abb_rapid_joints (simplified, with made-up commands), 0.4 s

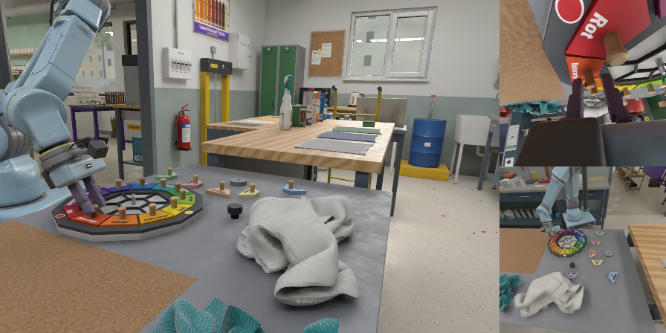R joints -3 36 -59 129 74 54 52, 426 -266 49, 45 -5 -89, 12 99 1, 25. Torso joints 439. Base. Camera 734 -825 268, -2 97 -23, 100 3 3
MoveAbsJ [-2.5,36.3,-58.9,129.5,74.4,54.3,52.0], v10, fine, tool0;
g_MoveTo 24.9;
Set_torso [438.8];
Set_base [0.0,0.0,0.0];

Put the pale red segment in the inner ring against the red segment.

MoveAbsJ [-10.6,31.5,-62.5,127.3,61.6,52.9,62.6], v150, fine, tool0;
